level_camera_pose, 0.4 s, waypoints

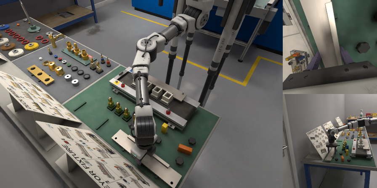R 11 697 294, 0 100 0, 63 0 78, 59. Base. Camera 715, 0 73 69, 100 0 0
R503674324500600500563500578059 B500500500

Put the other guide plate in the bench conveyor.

R503669324500600500563500578049
